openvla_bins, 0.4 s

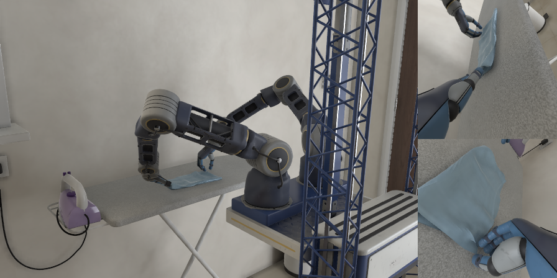R -7 135 1854, 13 89 44, -96 23 -17, 13, tips 13 27 104, 18 52 105, 3 52 105, -10 53 102. L -218 213 1552, -24 89 39, -23 34 -91, 25, tips 47 -87 62, 22 -120 82, 4 -129 85, -15 -121 82. Camera 1498, 0 -97 -25

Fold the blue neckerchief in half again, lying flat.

127 117 125 128 128 130 48 128 127 128 128 129 128 129 130 128 128 130 128 128 128 128 128 128 128 78 128 128 128 128 128 128 128 128 128 128 128 128
